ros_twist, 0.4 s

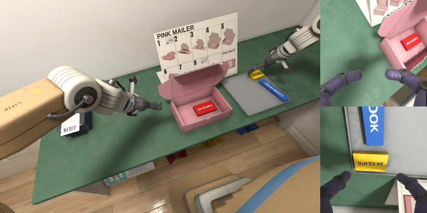R 549 -388 53, 37 2 -93, -7 100 0, 83, tips 0 -50 146, 0 50 147. L 441 221 154, 31 -42 -85, -45 -85 26, 36, tips 0 27 130, 0 -26 130. Base. Camera 128 240 610, 55 -11 -83, -30 -95 -7

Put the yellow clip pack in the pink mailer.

right_twist: {linear: {x: -0.001, y: -0.011, z: -0.050}, angular: {x: 0.00, y: 0.00, z: 0.00}}
right_gripper: {position: 0.084}
right_thumb: {thumb_x: 0.000, thumb_y: 0.000, thumb_z: 0.000}
right_index: {index_x: 0.000, index_y: 0.000, index_z: 0.000}
left_twist: {linear: {x: 0.000, y: 0.000, z: 0.000}, angular: {x: 0.00, y: 0.00, z: 0.00}}
left_gripper: {position: 0.036}
left_thumb: {thumb_x: 0.000, thumb_y: 0.000, thumb_z: 0.000}
left_index: {index_x: 0.000, index_y: 0.000, index_z: 0.000}
cmd_vel: {linear: {x: 0.000, y: 0.000}, angular: {z: 0.000}}
